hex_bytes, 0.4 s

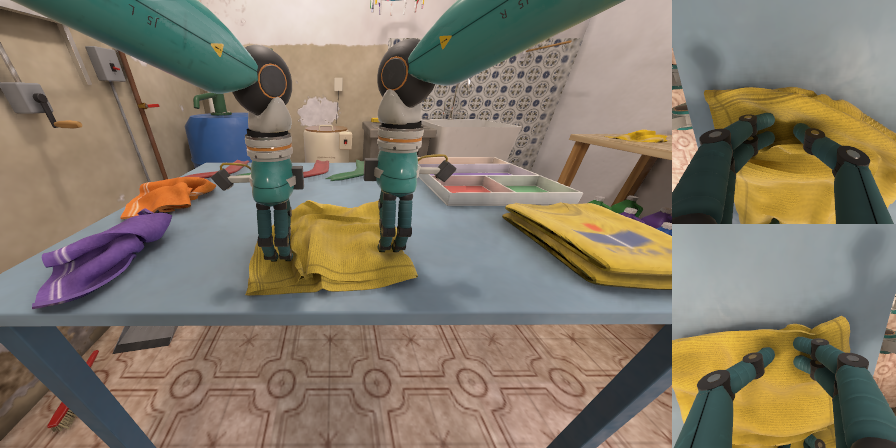R 87 215 347, 0 100 0, 0 0 -100, 20, tips 0 -19 145, 12 18 147, -12 18 147. L -89 223 333, 0 100 0, -1 0 100, 20, tips 0 19 146, 12 -18 147, -12 -18 147. Base. Head 0 29. Camera 247, 0 48 88, 100 0 0

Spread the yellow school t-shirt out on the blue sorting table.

80082F80E800800800D598007F47FE8008008008008008007FF7DB80C800800800D6C800800800800800800800800800800800800800800
